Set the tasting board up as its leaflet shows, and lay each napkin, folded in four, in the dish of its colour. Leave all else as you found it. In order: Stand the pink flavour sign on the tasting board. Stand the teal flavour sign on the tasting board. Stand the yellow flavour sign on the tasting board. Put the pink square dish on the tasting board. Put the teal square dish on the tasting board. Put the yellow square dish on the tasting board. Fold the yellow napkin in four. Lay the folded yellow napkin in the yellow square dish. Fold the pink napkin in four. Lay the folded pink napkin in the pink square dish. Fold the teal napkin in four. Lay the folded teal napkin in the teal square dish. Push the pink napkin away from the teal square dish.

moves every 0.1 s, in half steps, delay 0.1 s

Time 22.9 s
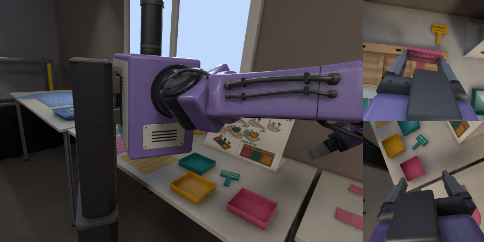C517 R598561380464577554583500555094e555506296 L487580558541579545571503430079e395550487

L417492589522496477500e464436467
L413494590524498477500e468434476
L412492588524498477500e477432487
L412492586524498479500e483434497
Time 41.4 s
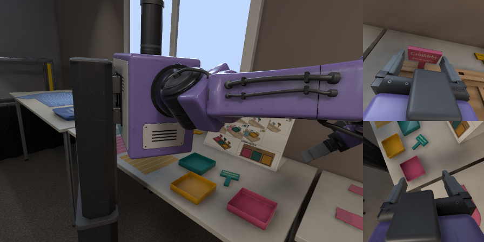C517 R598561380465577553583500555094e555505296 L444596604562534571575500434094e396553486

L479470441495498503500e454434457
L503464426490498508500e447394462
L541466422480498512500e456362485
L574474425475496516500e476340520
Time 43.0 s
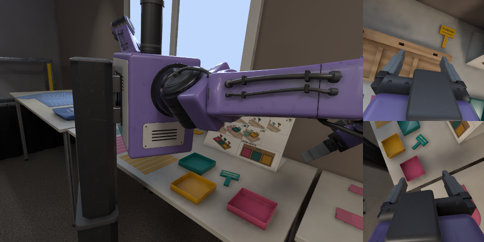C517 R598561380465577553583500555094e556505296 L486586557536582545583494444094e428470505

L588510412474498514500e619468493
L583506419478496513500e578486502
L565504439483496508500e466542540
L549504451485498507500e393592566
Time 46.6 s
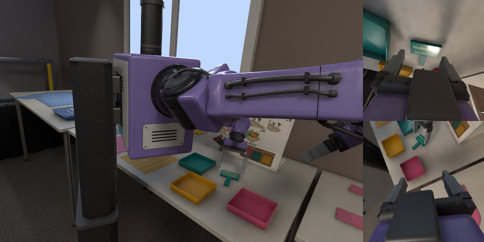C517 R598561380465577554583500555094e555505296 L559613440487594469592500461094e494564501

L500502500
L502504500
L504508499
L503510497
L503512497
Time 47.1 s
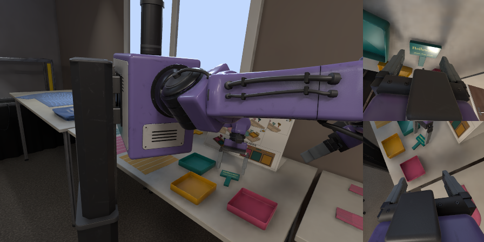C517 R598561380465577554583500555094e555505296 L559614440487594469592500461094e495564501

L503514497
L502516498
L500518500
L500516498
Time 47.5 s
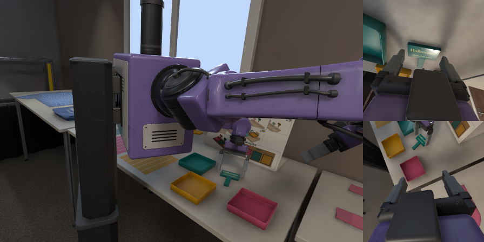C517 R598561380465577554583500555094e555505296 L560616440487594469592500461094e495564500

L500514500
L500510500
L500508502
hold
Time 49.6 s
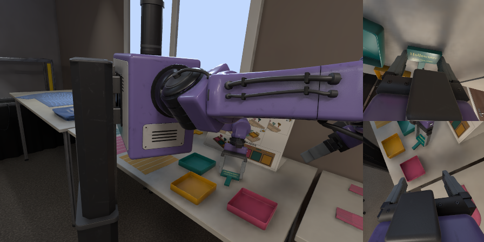C517 R598561380464577554583500555094e555505296 L560618440487594469592500461079e495565500

L496428509
L493418524504500499500
L480424551509502496500
L470440580514504491500
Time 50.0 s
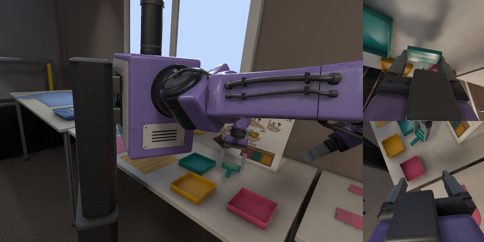C517 R598561380464577554583500555094e555505296 L559607441487594469592500461079e495561503

L458460599518504490500e444464565
L452472608520504488500e432466566
L450480611522504489500e425466561
L450482613524504489500e420460558
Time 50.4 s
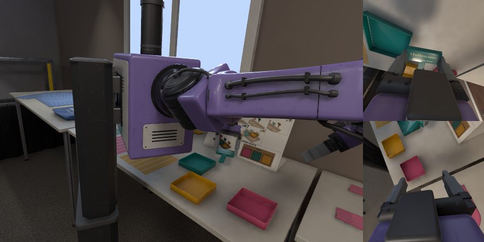C517 R598561380464577554583500555094e555505296 L554599453492597477591498459079e488555513

L452482612524504489500e417456552
L453482614524504487500e414454547
L455482614522504487500e411454541
L455480614522504487500e411454533
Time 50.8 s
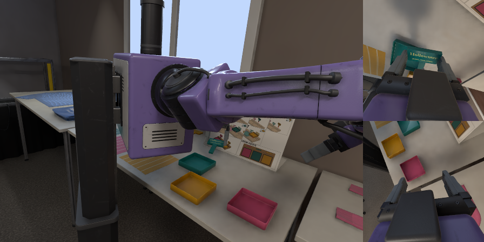C517 R598561380464577554583500555094e555505296 L546595472499600490590496457079e474548523

L457478614522504489500e410452527
L455478614522504489500e406448520
L455480614524504487500e405446514
L450486611524504487500
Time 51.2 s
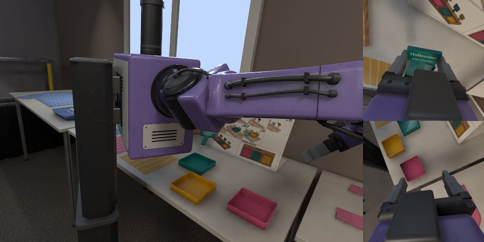C517 R598561380464577554583500555094e555505296 L539592492508600503589495454079e458540528

L442488604525504484500
L435486600527504484500
L428486595531504483500
L423486592531506483500
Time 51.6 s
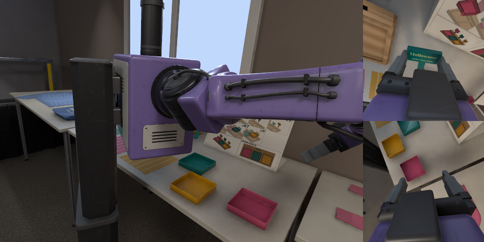C517 R598561380464577554583500555094e555506296 L531589511516597516587494451079e440528529

L421486590531506483500e396392455
L421484590531506481500
L421482590533506481500
L423480590533506481500
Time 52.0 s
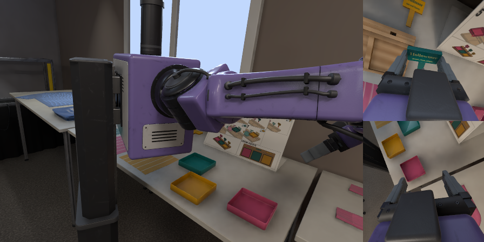C517 R598561380464577554583500555094e555505296 L518587527527590533584494447079e422511523

L425478590533506481500
L428478587533506481500
L427482587533506481500
L425486588533506481500
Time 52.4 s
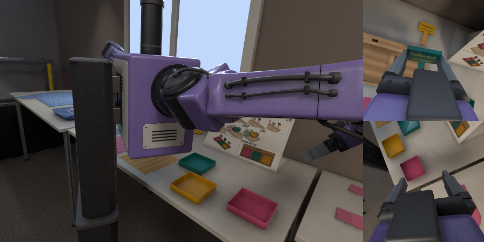C517 R598561380464577554583500555094e556505296 L505584543539579548582494443079e409499511

L419492591532506479500
L419494591534506478500
L419494591534506478500
L421494588535506480500
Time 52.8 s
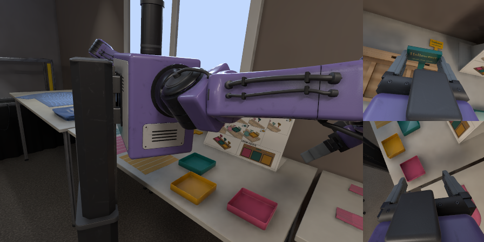C517 R598561380464577554583500555094e555505296 L492581559550563560579496439079e398501500

L424500584535506480500
L429512572531504481500
L447532550522502487500
L467546527513502493500
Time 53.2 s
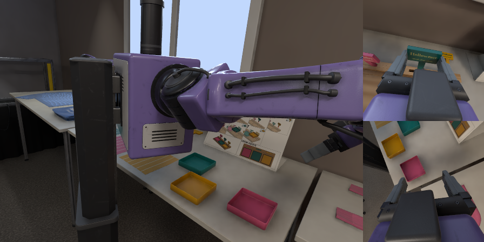C517 R598561380465577554583500555094e555505296 L477581576560540569576499435079e388521488

L486546511
L495536503
L498520500
hold
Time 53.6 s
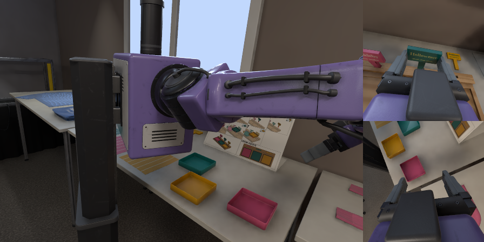C517 R598561380465577554583500555094e555505296 L473588579562534571575501434079e388537482

L498502500
hold
L500500500500500498500
hold
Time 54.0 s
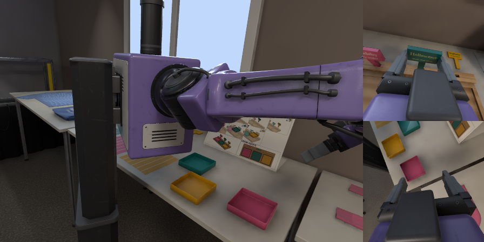C517 R598561380465577554583500555094e555505296 L473590579562535571575501434079e388538482

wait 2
L498500500
hold
L498504502
L500504502
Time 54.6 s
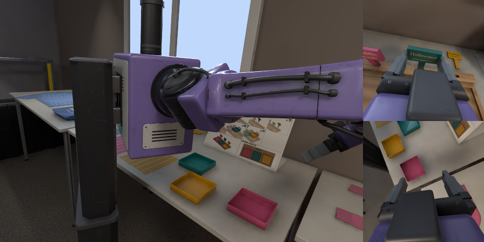C517 R598561380465577554583500555094e555505296 L473590579562534571575500434079e388539482

L502506502
L502506500
L500506500
L498508498
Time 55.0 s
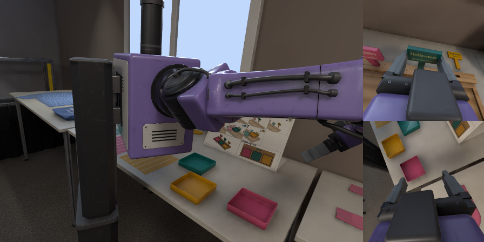C517 R598561380465577554583500555094e555505296 L473591580562534571575500434079e389540482

L498508498
L500508500
L500506500
L502506502
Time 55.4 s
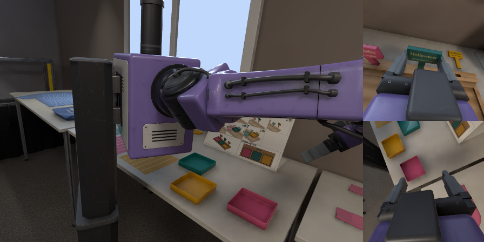C517 R598561380465577554583500555094e555505296 L473592580562534571575500434079e389541481

L500504502
hold
hold
hold
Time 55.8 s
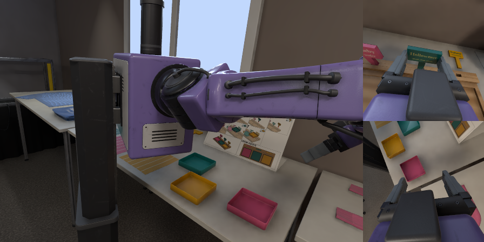C517 R598561380465577554583500555094e555505296 L473593580562534571575500434079e389542481

hold
L500504502
L500506502
L500510502
L500510502
L500514502
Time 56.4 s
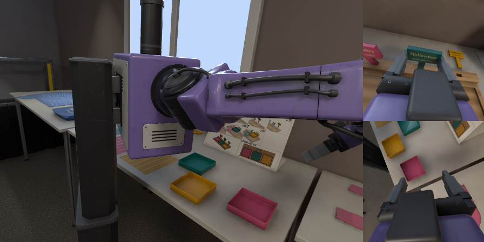C517 R598561380465577554583500555094e555505296 L473594580562534571575500434079e390542481

L502514500
L502516500
L502516502
L500514502
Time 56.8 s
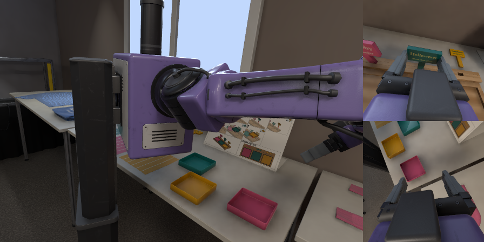C517 R598561380465577554583500555094e555505296 L473596580562534571575500434079e390545481

L500514502
L500512502
L500514502
hold
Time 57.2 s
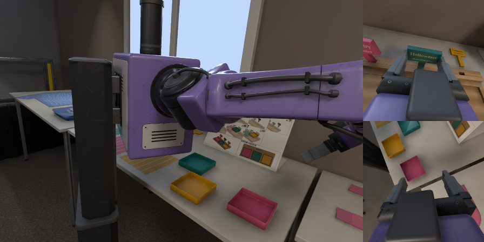C517 R598561380465577554583500555094e555505296 L473597580562534571575500434079e391547480

hold
hold
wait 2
L500514502
hold
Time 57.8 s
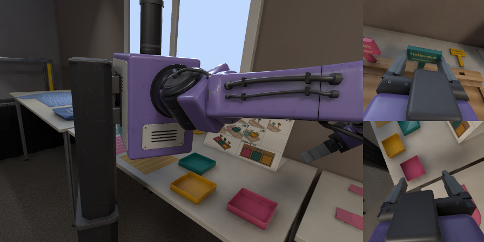C517 R598561379465577554583500555094e555505296 L473597579562533571575500434079e391548479

L500510502
L500508502
L500506502
L500502502
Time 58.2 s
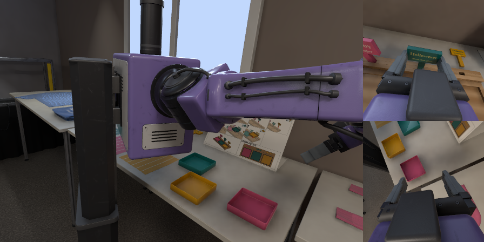C517 R598561380465577554583500555094e555505296 L473597580562533571575500434079e391548479

hold
L500500502
hold
hold
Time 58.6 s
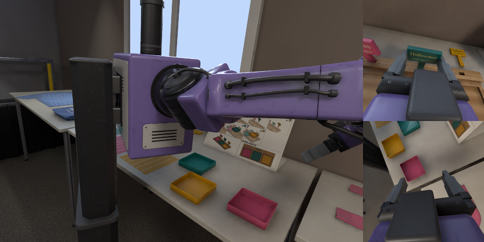C517 R598561380465577554583500555094e555505296 L473597580562534571575500434079e391546480

hold
hold
hold
L500500500500500500515
hold
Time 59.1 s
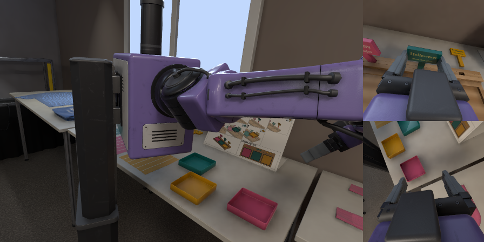C517 R598561380465577554583500555094e555505296 L473597580562534571575500434081e391546481

hold
hold
hold
hold
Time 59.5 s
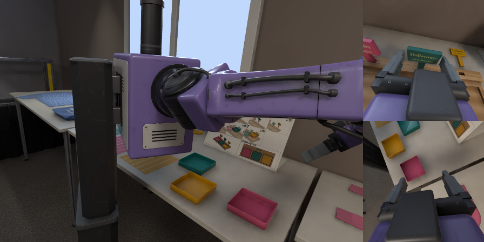C517 R598561380465577554583500555094e555505296 L473597580562534571575500434094e391546481

hold
L497496495
L491490488
L484484481
L477482476e482464481
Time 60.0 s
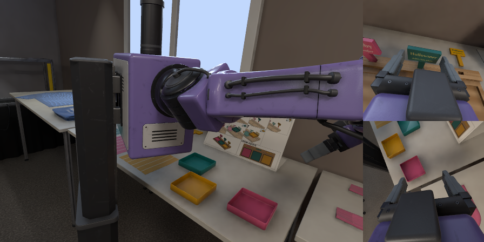C517 R598561380465577553583500555094e555505296 L472596579562534571575500434094e390545480

L477478468500500502500e478436492
L481472451495500505500
L495464436490500508500
L523468436483500514500e509326563
